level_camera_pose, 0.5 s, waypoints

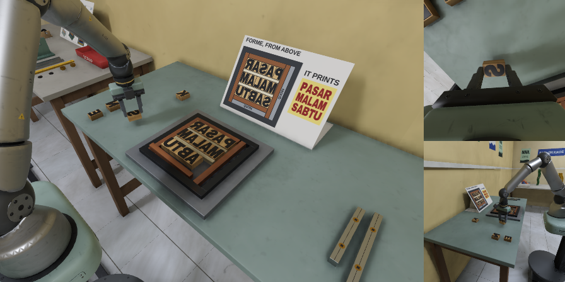R -308 528 784, 0 100 0, 89 0 45, 49. Base. Camera 587, -1 66 75, 100 1 0
R423632446500600500589500545049 B500500500

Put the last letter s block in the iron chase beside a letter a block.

R437624433500600500599500487038
